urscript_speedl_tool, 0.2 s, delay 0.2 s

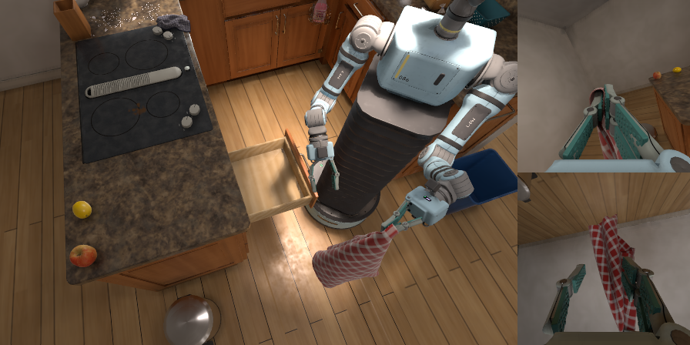R 225 892 387, 15 52 -84, 99 -11 11, 60. L 316 677 177, -86 1 -52, -47 38 79, 2. Camera 1970, 0 90 44, 100 0 0

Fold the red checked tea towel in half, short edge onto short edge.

speedl(in_tool([-0.023, 0.023, 0.080, 0.21, -0.20, -0.13]), a=5) # right
rq_move(128) # right
speedl(in_tool([0.035, -0.004, 0.050, 0.21, -0.08, 0.09]), a=5) # left
rq_move(255) # left
